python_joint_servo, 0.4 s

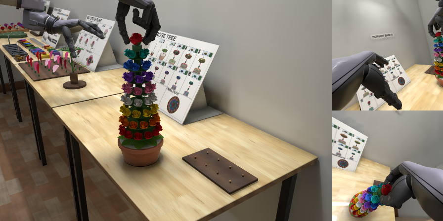R joints 1 9 99 -7 -67 27, 486 -364 338, -1 0 -100, 92 -40 -1, 30, tips 15 20 124, 22 64 125, 5 66 125, -12 43 56, -28 40 51. L joints 2 -5 78 74 -41 -68, 496 34 257, 31 -59 -75, -76 32 -56, 96, tips 15 12 123, 26 -105 124, 5 -106 125, -16 -106 122, -40 -102 103. Torso joints 727. Base. Camera 118 -1032 468, 52 76 -39, 83 -56 0
right.servo_j([0.023, 0.165, 1.729, -0.114, -1.173, 0.473])
right.gripper.move(0.030)
right.move_thumb(0.015, 0.020, 0.124)
right.move_index(0.022, 0.064, 0.125)
right.move_middle(0.005, 0.066, 0.125)
right.move_ring(-0.012, 0.043, 0.056)
right.move_little(-0.028, 0.040, 0.051)
left.servo_j([0.026, -0.094, 1.354, 1.295, -0.716, -1.189])
left.gripper.move(0.096)
left.move_thumb(0.015, 0.012, 0.123)
left.move_index(0.026, -0.105, 0.124)
left.move_middle(0.005, -0.106, 0.125)
left.move_ring(-0.016, -0.106, 0.122)
left.move_little(-0.040, -0.102, 0.103)
torso.move(0.727)
base.move(0.000, 0.000, 0.000)

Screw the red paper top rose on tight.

right.servo_j([0.024, 0.165, 1.729, -0.113, -1.175, 0.473])
right.gripper.move(0.044)
right.move_thumb(0.015, 0.016, 0.124)
right.move_index(0.023, 0.074, 0.125)
right.move_middle(0.005, 0.075, 0.125)
right.move_ring(-0.012, 0.040, 0.064)
right.move_little(-0.027, 0.038, 0.057)
